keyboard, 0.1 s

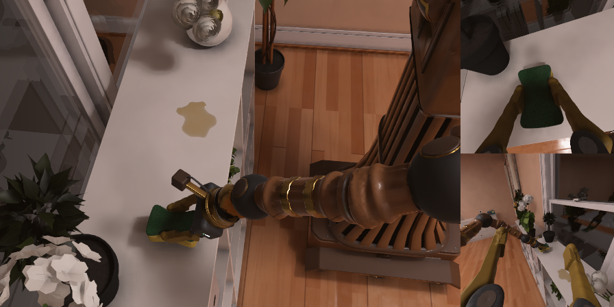R 128 395 729, -52 7 -85, -78 36 51, 100. L -139 787 334, -72 69 10, 14 0 99, 39. Camera 1141, -4 85 52, 100 4 0

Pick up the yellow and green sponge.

L> d3 r2 w24 e3 x2
